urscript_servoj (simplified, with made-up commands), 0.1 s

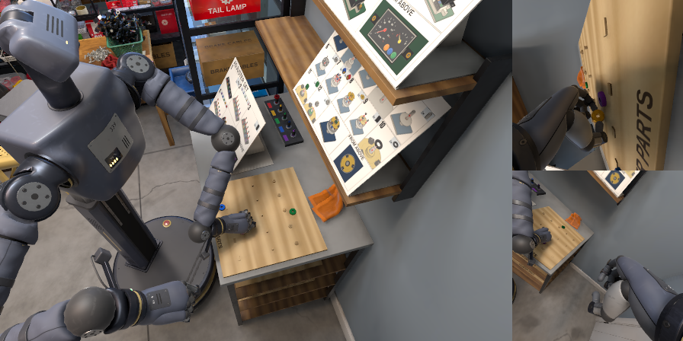R joints 37 77 -20 122 92 -73 -2, 441 -301 352, 0 0 -100, 76 65 0, 11, tips 17 28 107, 17 66 108, 6 43 74, -10 40 66, -21 39 60. L joints 60 0 -120 79 30 -112 84, 438 103 19, -7 80 -60, -100 -8 0, 11, tips 17 -27 106, 18 -64 108, 7 -43 71, -10 -40 63, -21 -39 56. Torso joints 790. Base. Camera 661 -401 1082, -19 55 -81, 95 31 -1
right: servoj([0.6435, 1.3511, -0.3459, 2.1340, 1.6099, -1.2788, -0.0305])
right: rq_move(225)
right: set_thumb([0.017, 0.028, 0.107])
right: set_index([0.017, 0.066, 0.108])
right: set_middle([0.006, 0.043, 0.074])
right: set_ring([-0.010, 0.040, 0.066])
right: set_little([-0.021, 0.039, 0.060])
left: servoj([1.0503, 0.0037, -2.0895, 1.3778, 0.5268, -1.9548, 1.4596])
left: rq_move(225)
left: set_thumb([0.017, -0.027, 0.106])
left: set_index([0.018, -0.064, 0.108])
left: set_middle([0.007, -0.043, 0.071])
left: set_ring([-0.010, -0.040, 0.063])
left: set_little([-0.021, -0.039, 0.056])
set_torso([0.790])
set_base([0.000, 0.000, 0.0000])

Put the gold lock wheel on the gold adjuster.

right: servoj([0.6446, 1.3496, -0.3465, 2.1332, 1.6091, -1.2801, -0.0305])
right: rq_move(224)
right: set_middle([0.006, 0.043, 0.073])
right: set_little([-0.021, 0.039, 0.059])
left: servoj([1.0500, 0.0035, -2.0899, 1.3762, 0.5267, -1.9536, 1.4590])
left: rq_move(255)
left: set_thumb([0.017, -0.031, 0.105])
left: set_index([0.019, -0.059, 0.106])
left: set_middle([0.007, -0.043, 0.068])
left: set_ring([-0.010, -0.041, 0.060])
left: set_little([-0.020, -0.039, 0.055])
set_base([0.000, 0.000, -0.0002])
